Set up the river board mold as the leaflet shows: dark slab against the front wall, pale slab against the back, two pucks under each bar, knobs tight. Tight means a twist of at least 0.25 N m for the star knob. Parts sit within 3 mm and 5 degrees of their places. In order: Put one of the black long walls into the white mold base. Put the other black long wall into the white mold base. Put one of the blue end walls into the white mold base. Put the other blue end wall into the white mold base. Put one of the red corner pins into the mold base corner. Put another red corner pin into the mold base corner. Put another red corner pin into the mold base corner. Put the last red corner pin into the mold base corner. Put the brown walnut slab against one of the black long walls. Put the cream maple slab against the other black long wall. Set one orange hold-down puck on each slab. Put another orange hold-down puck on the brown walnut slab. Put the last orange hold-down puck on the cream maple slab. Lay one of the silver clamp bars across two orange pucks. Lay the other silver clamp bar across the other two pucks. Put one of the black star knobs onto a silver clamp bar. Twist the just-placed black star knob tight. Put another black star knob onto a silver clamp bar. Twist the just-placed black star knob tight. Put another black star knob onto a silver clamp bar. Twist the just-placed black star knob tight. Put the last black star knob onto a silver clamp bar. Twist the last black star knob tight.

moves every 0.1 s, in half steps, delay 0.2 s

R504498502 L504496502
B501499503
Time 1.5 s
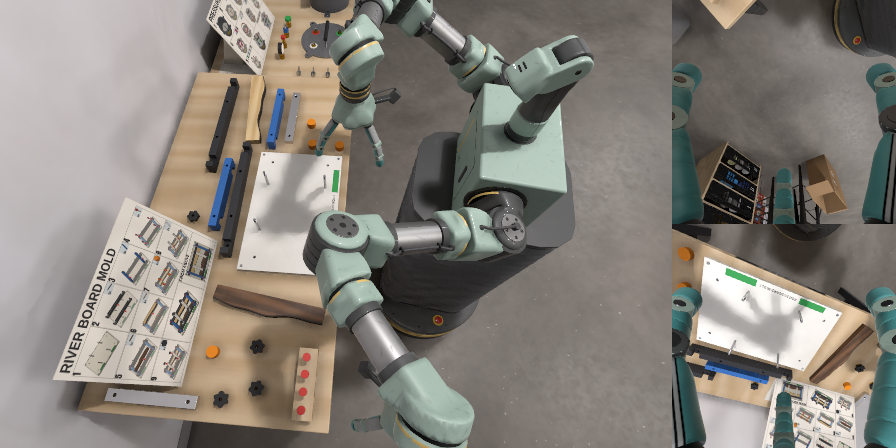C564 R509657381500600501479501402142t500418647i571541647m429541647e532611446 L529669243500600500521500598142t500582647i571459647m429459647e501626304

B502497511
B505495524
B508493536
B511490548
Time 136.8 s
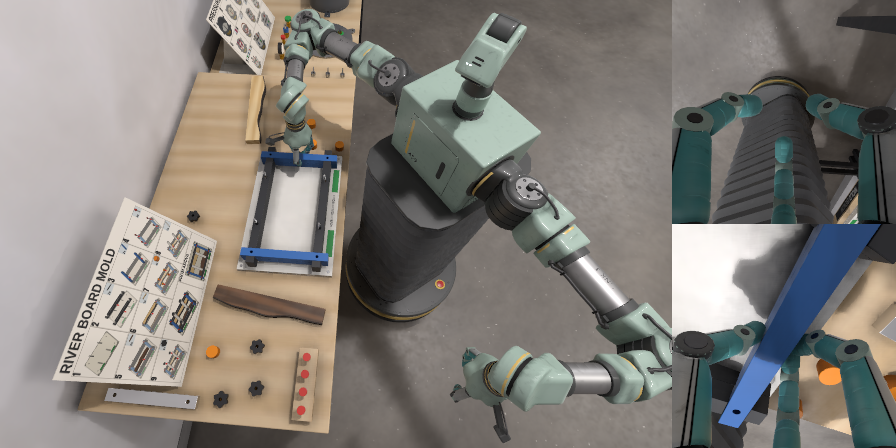C564 R467735429499600497511504599015t500474646i506509641m497509643e477670501 L574706255500600500416500446045t500531647i526485646m474485646e643659263

hold
R502498501
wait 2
Rt500523489i482486485m520484482
Rt500507498i494495497m506495496
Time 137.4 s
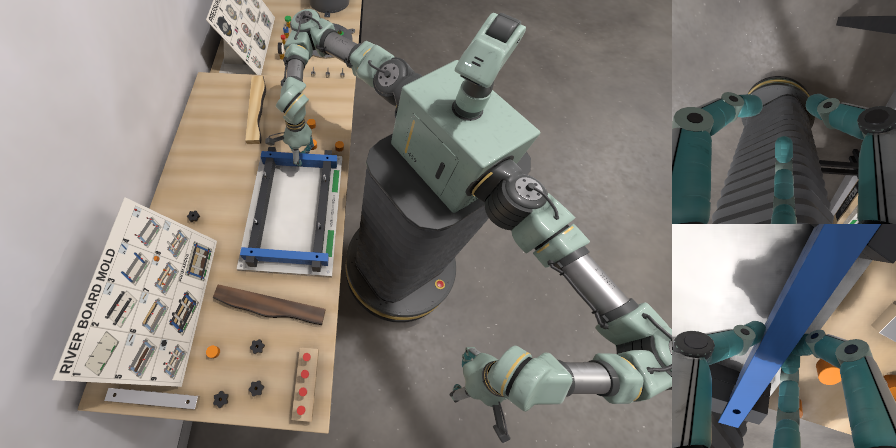C564 R467735429499600497511503599015t500474646i507509642m497509643e477670501 L574706255500600500416500446045t500531647i526485646m474485646e643659263

Rt500499500i501500500m499500500
Rt500498500i502501500m498501500
Rt500497500i502501500m498501500
Rt500496500i504502500m496502500
Rt500487500i517507503m477509502
Rt500490500i520507503m473509502
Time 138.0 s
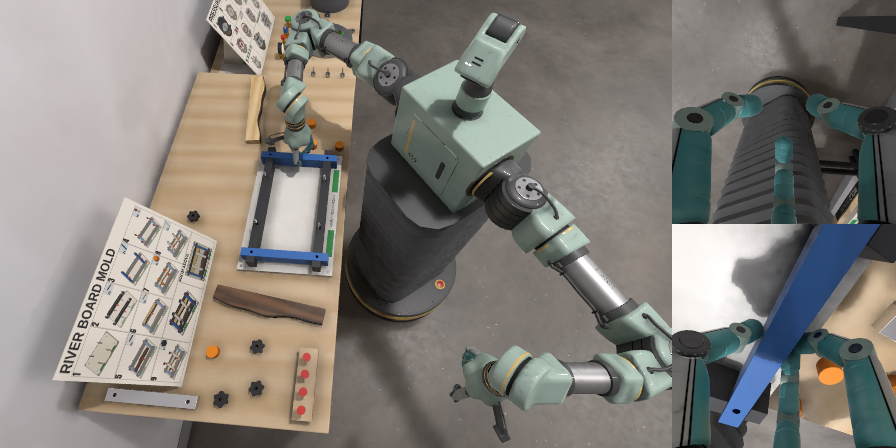C564 R467735430499600497511503599021t500470646i509510642m494511643e477670501 L574706255500600500416500446045t500531647i526485646m474485646e643659263

Rt500496500i516506503m481506502
Rt500503500m492502501
Ri504501501m498500501
Ri502500501
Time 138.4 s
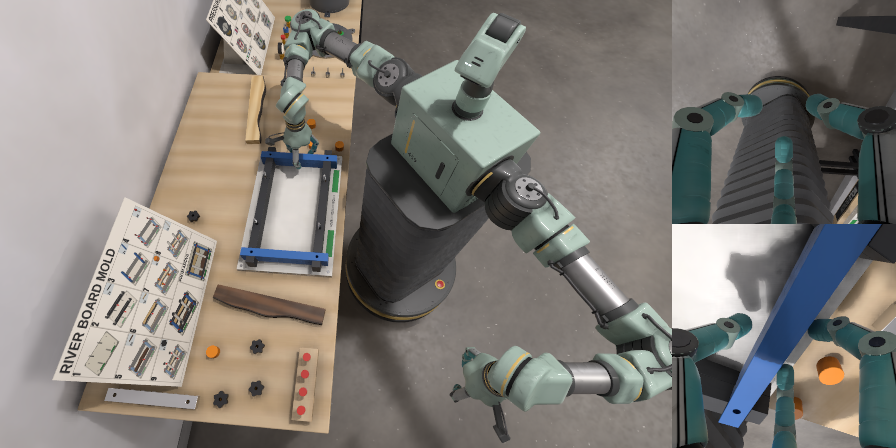C564 R467735429499600497511503599056t500461646i528517645m470519646e477670501 L574706255500600500416500446045t500531647i526485646m474485646e643659263

Rm500499500
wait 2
R502494501
R502488501500502500500
R503476499
R504462502502504501500
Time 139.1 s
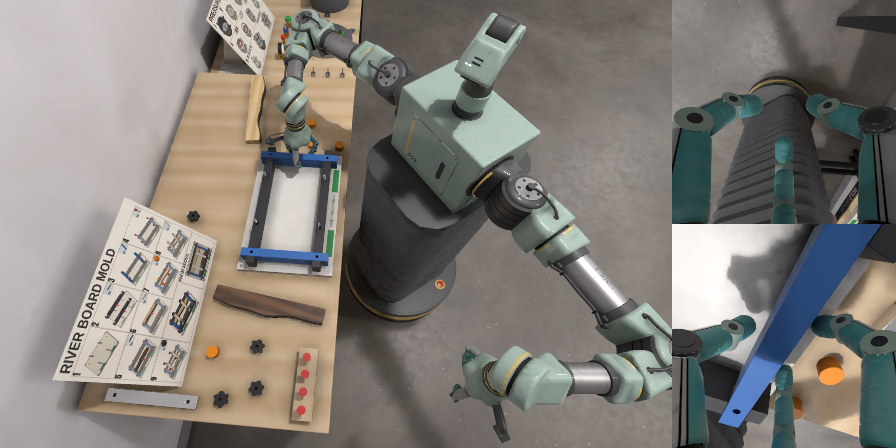C564 R467735429499600497511503599056t500464646i531518647m469518646e477670501 L574706255500600500416500446045t500531647i526485646m474485646e643659263

R503448504502506501500
R503436504503508499500
R501426503501508498500
R500422500501508498500
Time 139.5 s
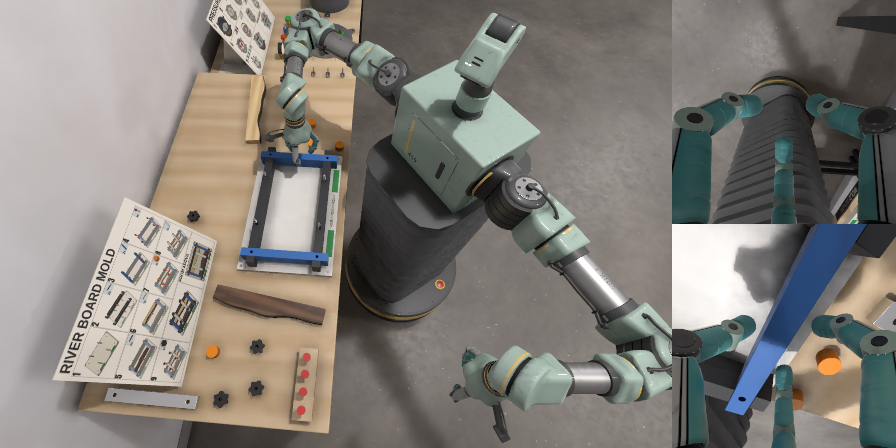C564 R468730429499600497513503599056t500464646i531518647m469518646e477668501 L574706255500600500416500446045t500531647i526485646m474485646e643659263

R501422498503508499500
R501426498503508499500
R503434499503506499500
R504444502501506498500
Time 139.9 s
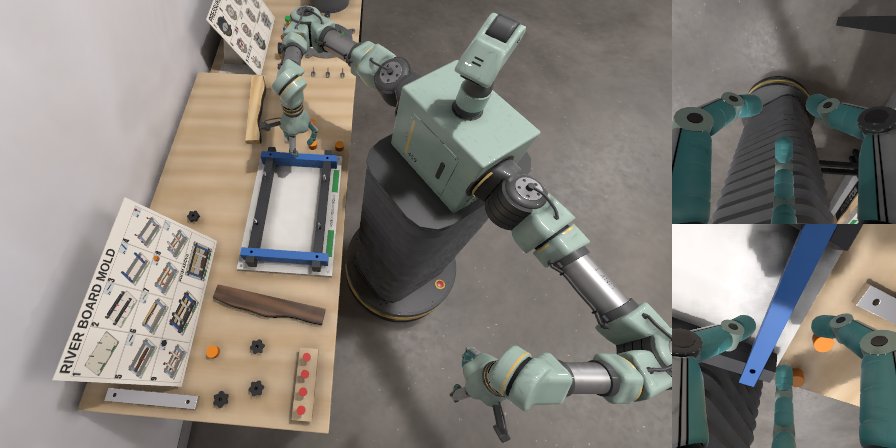C564 R467719430499600498517502598056t500464646i531518647m469518646e476666500 L574706255500600500416500446045t500531647i526485646m474485646e643659263

R504458502
R502470501
R502484501500502500500
R500492500
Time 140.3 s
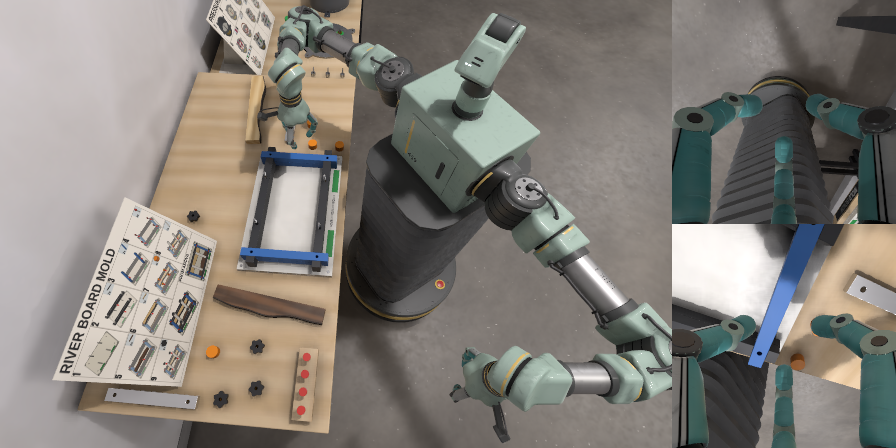C564 R468708429500600499521501598056t500464646i531518647m469518646e474664498 L574706255500600500416500446045t500531647i526485646m474485646e643659263

hold
hold
hold
hold
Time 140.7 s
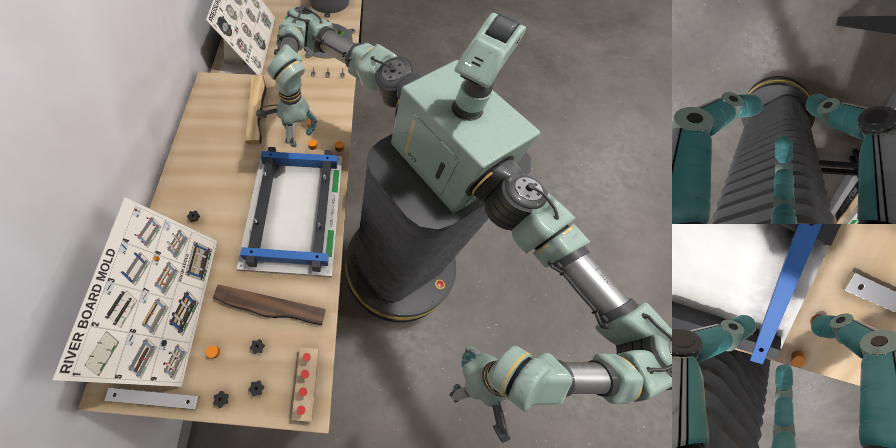C564 R468706429500600499522501598056t500464646i531518647m469518646e473664497 L574706255500600500416500446045t500531647i526485646m474485646e643659263

hold
R503498504
hold
hold
R501498503
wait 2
B500500497
B502502488
B504504474
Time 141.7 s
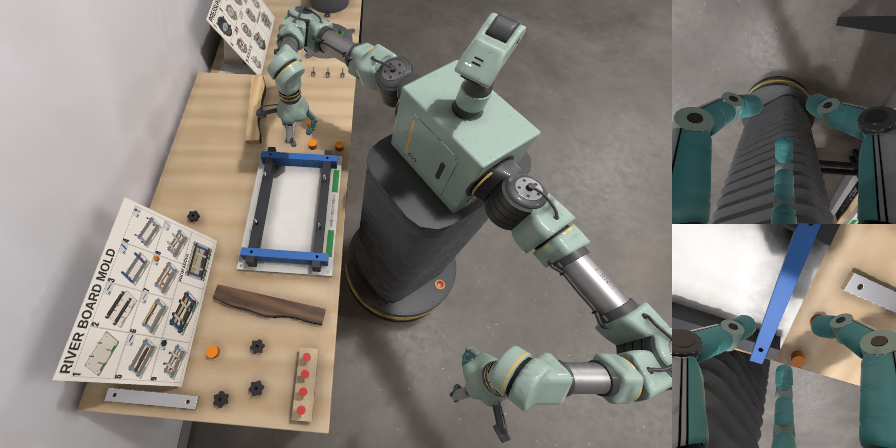C564 R468706429500600499522501597056t500464646i531518647m469518646e474664498 L574706255500600500416500446045t500531647i526485646m474485646e643659263

B507506460
B509508448
B511509437
B512510428
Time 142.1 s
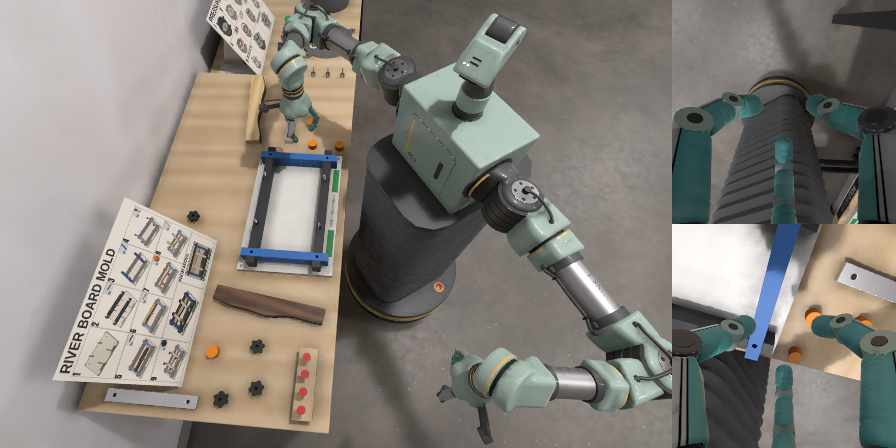C564 R470706435500600499528501596056t500464646i531518647m469518646e480664502 L565705254500600500413500451045t500531647i526485646m474485646e634659258

B513511422
B514512419
B514512418
B514511419
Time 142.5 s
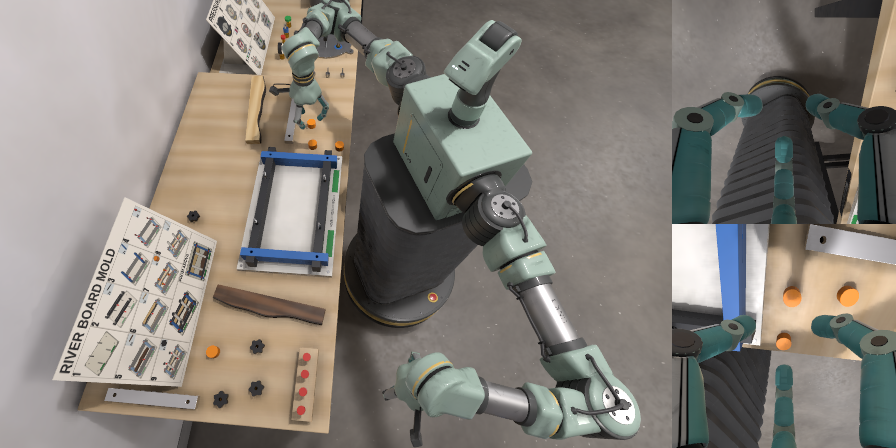C564 R476706446500600499544501590056t500464646i531518647m469518646e500664513 L540706252500600500406500466045t500531647i526485646m474485646e605659243

B513511424
B512510431
B510509441
B508507452
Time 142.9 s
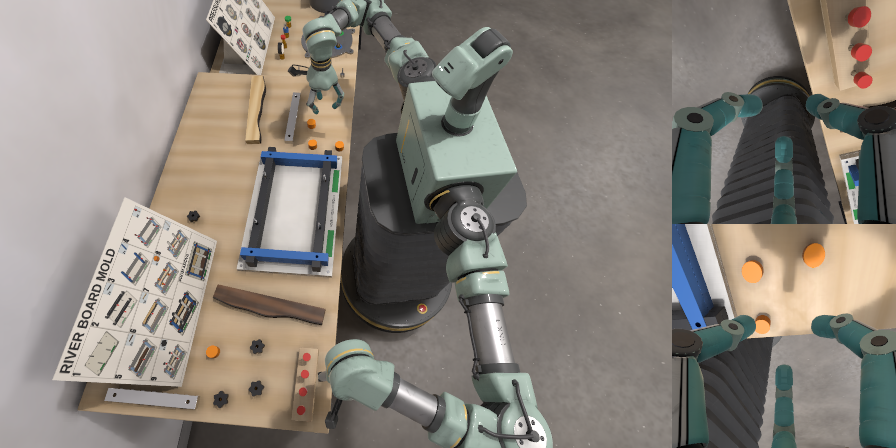C564 R488706461499600499563501578056t500464646i531518647m469518646e526664521 L507706258500600500401500488045t500531647i526485646m474485646e568659234

B506505465
B503503479
hold
hold
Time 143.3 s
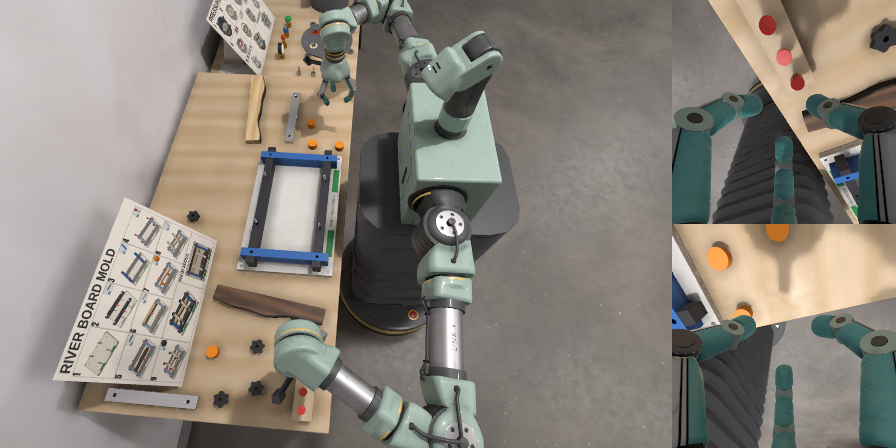C564 R497706469499600499574501567056t500464646i531518647m469518646e543664522 L484706266500600500400500504045t500531647i526485646m474485646e544659233

hold
hold
hold
L500508500t500498500i499501500m501501500
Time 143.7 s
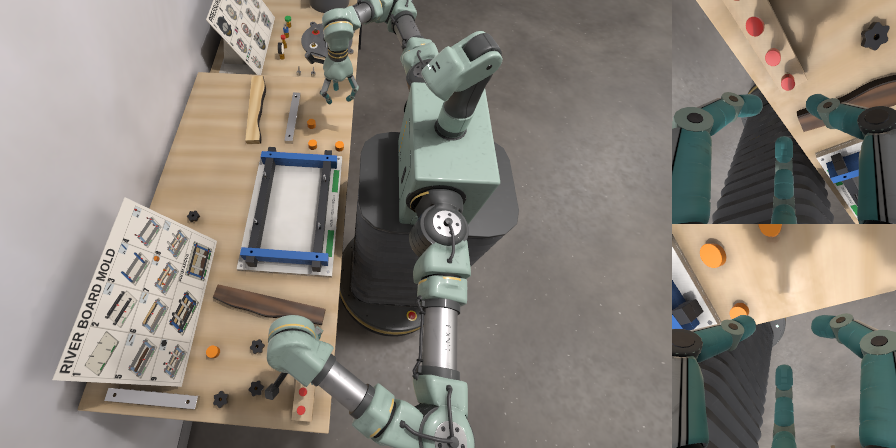C564 R500706471499600499576501565056t500464646i531518647m469518646e545664522 L482706267500600500400500506045t500531647i526485646m474485646e542659233

L502518501t500495499i495503499m506503499
L502532501t500497500i498501500m502501500
L500542500t500493498i492505497m509505497
L496554503t500483493i480512490m520512490
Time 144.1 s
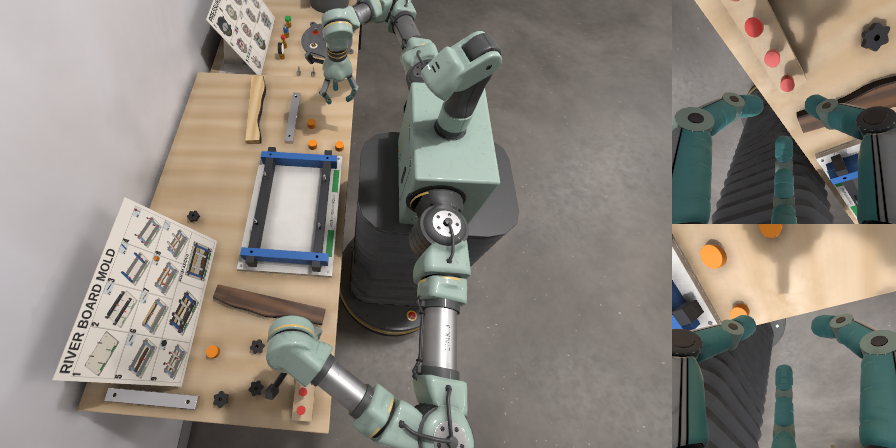C564 R499706471499600499576501565056t500464646i531518647m469518646e545664522 L481707267500600500400500506041t500529646i525486646m475486646e542659233

L494564503t500499500i499501500m501501500
L495568504t500492498i490506497m510506496
L499566502t500507504i509495506m490494506
L502556501i507496504
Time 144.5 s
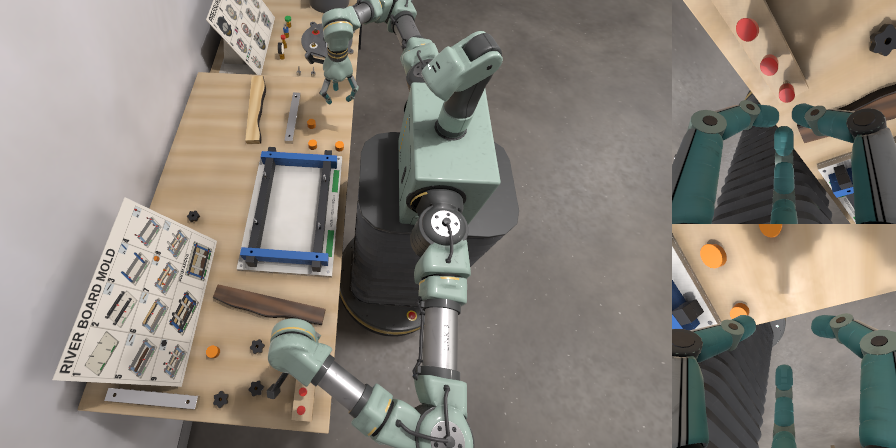C564 R499706471499600499576501565056t500464646i531518647m469518646e545664522 L481715267500600500400500506013t500517642i512493641m489494641e542660233

L504544502m491495504
L502530501
L502520501
hold
